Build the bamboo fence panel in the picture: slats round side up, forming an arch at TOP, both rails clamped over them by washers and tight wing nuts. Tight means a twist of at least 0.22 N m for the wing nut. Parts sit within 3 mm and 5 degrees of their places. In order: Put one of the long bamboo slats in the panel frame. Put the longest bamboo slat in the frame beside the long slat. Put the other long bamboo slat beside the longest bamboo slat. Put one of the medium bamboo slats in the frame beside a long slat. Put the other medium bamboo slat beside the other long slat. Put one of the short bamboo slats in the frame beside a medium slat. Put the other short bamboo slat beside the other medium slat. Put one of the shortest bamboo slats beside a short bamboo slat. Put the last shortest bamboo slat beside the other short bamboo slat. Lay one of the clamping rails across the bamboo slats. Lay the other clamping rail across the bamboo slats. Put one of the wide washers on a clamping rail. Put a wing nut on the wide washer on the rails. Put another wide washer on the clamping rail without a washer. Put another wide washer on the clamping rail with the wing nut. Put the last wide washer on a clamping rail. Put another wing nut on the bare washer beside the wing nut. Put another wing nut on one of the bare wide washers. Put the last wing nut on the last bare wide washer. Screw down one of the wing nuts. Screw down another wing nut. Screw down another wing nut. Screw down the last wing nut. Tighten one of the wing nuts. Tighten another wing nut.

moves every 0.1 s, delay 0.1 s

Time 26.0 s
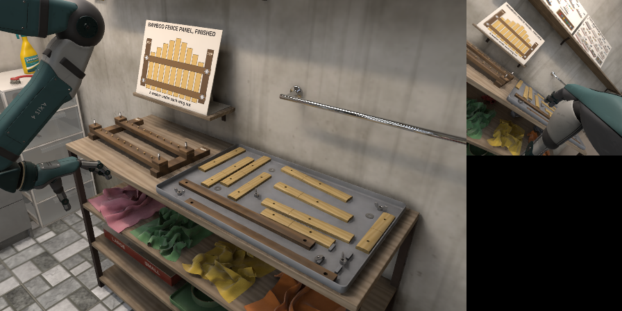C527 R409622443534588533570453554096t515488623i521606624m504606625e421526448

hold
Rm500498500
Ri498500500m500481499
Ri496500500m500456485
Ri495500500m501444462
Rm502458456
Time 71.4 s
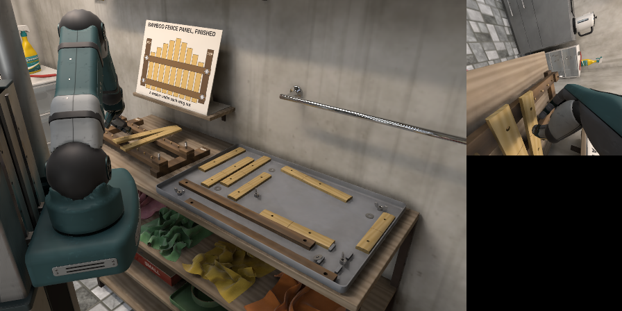C527 R397638572542582539422511561007t515531624i516561626m506544574e413533470

R500508500t500505500
R500506500t500501500i500499500
R500504500t500505498i501494498m500500499
R500502499t500501500i500499500m499500500
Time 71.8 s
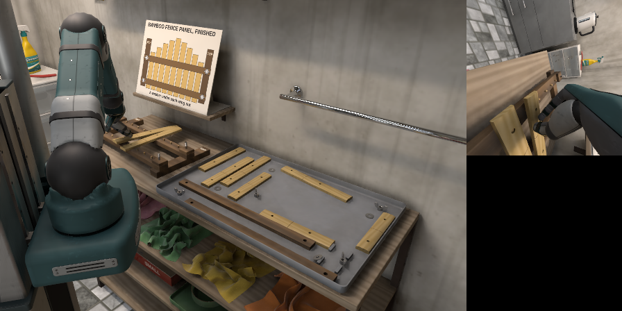C527 R397642572542582539422511561000t515536624i516557626m506544574e413535472

R501501498t501505499i501495499m500500499
R502501498t501508498i501493498m500500497
R502501498t501511496i502489496
R502501497t499498501i499504501m500500501
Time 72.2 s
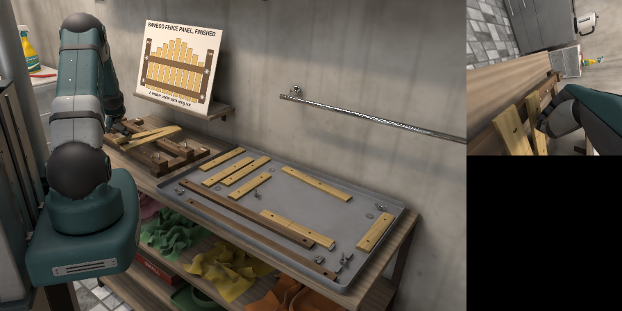C527 R398642572542582539422511561000t516541623i517552625m506544572e413535472

R503501497
R503501497
R503502498m500500501
R503502498
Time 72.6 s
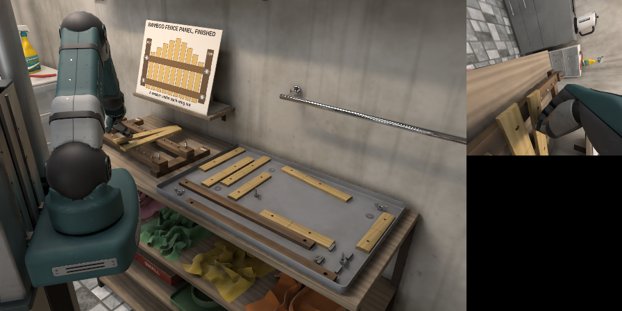C527 R398642571542582539422511561000t515538624i516555625m506544574e413534471

R503503497499501500500
R504503497
R504503497
R504503497
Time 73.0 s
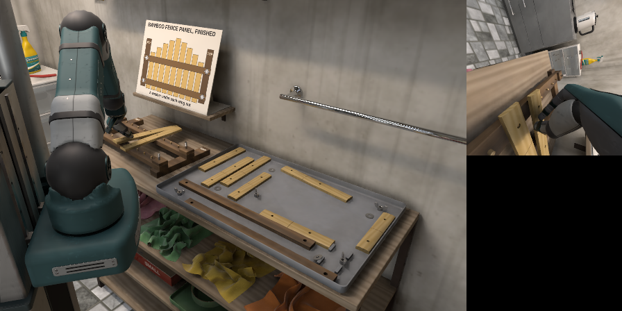C527 R399642570542582539422511562000t515538624i516558626m506544574e413534471

Ri500497499
hold
R501500499
R501494500i500498500
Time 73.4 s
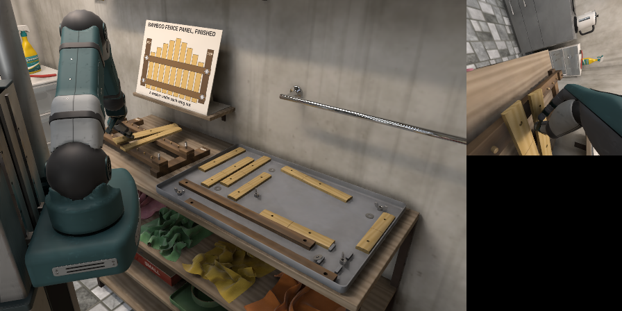C527 R400642569543582539422511562000t515538624i516556625m506544574e414533471

R500486500i500499500
R500479500i500499500
R500474499i500501500
R500472500
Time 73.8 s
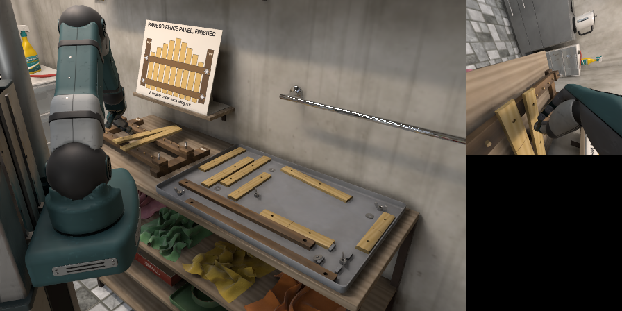C527 R400636569543582538422512562000t515538624i516555625m506544574e414531469

R500482500
R500493500
hold
hold
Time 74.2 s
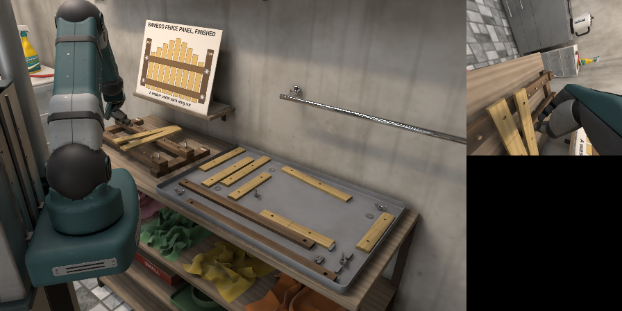C527 R400630569543582538422512562000t515538624i516556625m506544574e415527465

R496507505
R491514509500499500500
R492516508
R497511503
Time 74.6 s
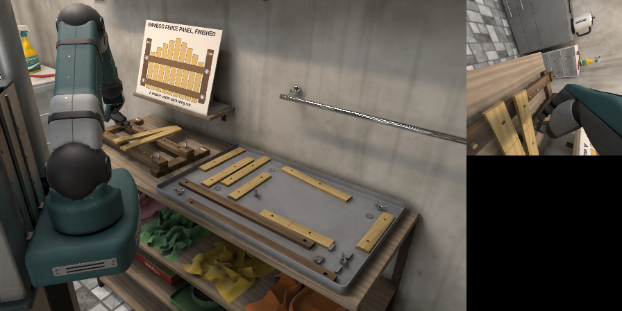C527 R398634572542582538422512561000t515538624i516556625m506544574e414530468

R500508500501500500500
R500508500
R500509500
R500508500
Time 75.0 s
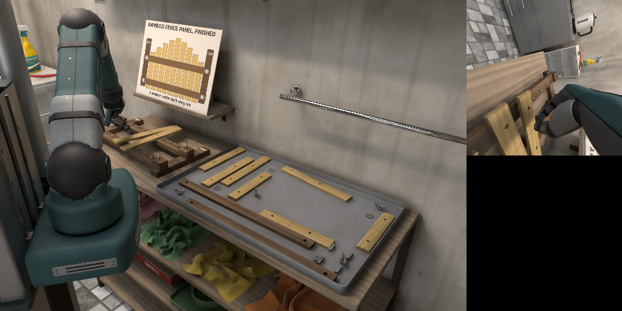C527 R398637572542582539422512561000t515538624i516556625m506544574e413533470

R500508499
R500508500
R500508500
R500507500
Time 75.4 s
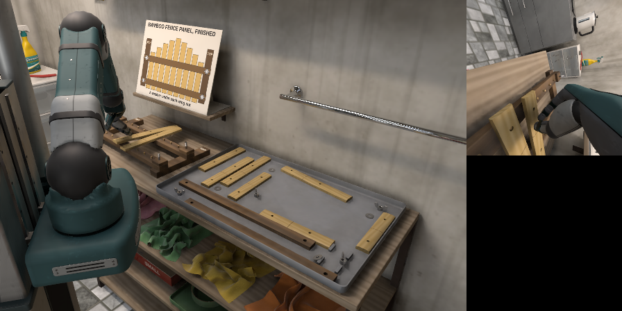C527 R398640572542582539422512561000t515538624i516556625m506544574e413534471

R500504499
R500502499
hold
R502502498
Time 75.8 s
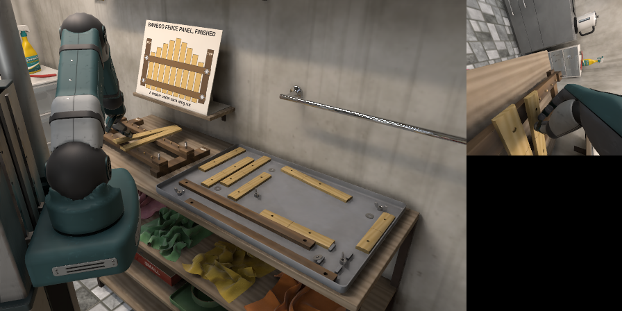C527 R398642572542582539422511561000t515538624i516556625m506544574e413535472

R503502497
R503502496
R503502497
R504503497499501500500
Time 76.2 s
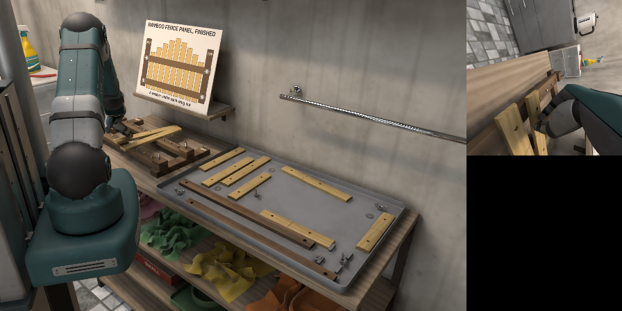C527 R398642571542582539422511561000t515538624i516557626m506544574e413535472

R504503496
R504503496i500498500
R503503497
R503504497
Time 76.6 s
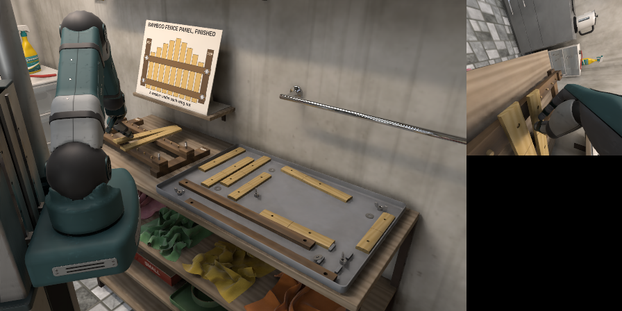C527 R399642570542582539422511562000t515538624i516558626m506544574e413534471

R504504496i501496499
R505504496i501495498
hold
R502503498i501496498
